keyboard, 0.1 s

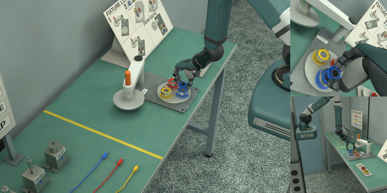R 151 1053 1275, 0 100 0, -73 -1 68, 34, tips 15 21 125, 21 71 125, 4 70 125. Base. Camera 1989, 0 66 75, 100 1 0

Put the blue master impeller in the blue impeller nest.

> f5 x15
